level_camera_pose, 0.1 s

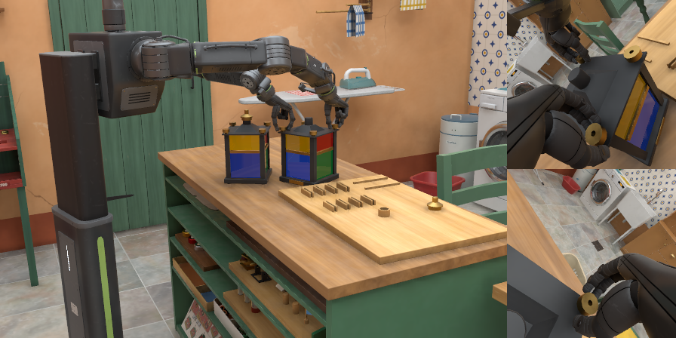R 262 379 1925, -1 100 -2, 72 2 69, 27, tips 13 19 104, 20 59 105, 5 59 105, -8 34 55, -18 33 50. L 87 380 1912, -1 100 -1, -96 -1 -29, 25, tips 12 -20 105, 20 -58 106, 6 -58 106, -8 -34 55, -18 -32 50. Base. Camera 572, -1 26 96, 100 3 0
R566595731499600498572502569027t500500500i500500500m500500500r500500500l500500500 L522595728499600499404499471025t500500500i500500500m500500500r500500500l500500500 B500500500

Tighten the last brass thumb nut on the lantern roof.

R566595731500600499530501595020t500503500i500497500m500495500 L522594728500600500431500427005t500494500i500506500m500506500r500500499
